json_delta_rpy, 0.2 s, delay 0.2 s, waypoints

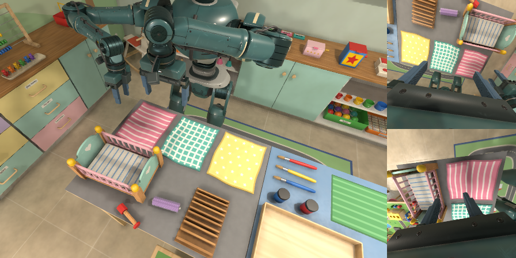R 405 -207 250, 17 2 -98, -98 -9 -18, 55. L 478 44 420, 0 0 -100, 0 -100 0, 110. Base. Camera 857 265 846, -56 -19 -81, -36 93 4

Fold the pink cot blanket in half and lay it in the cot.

{"right": {"position": {"x": -0.3, "y": 0.0, "z": 0.1}, "rotation": {"roll": -0.1, "pitch": 0.0, "yaw": 0.0}}, "left": {"position": {"x": -0.2, "y": 0.3, "z": 0.1}, "rotation": {"roll": -0.1, "pitch": -0.1, "yaw": 0.0}}, "base": {"forward": 0.0, "left": 0.1, "turn_left": -7.2}}
